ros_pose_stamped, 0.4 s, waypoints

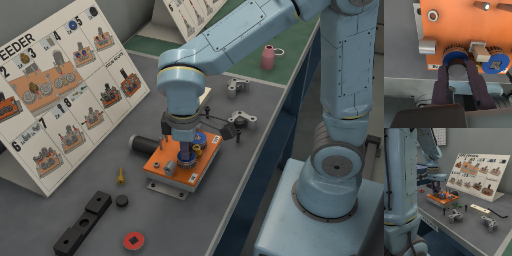R 346 219 85, 0 0 -100, 28 -96 0, 24. Camera 63 773 698, 33 -68 -66, -91 -41 -3
pose: {position: {x: 0.3463, y: 0.2191, z: 0.0846}, orientation: {x: -0.990, y: -0.144, z: 0.000, w: 0.000}}
gripper: {position: 0.0244}

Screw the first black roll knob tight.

pose: {position: {x: 0.3571, y: 0.2179, z: 0.0846}, orientation: {x: -0.967, y: 0.254, z: 0.000, w: 0.000}}
gripper: {position: 0.0155}
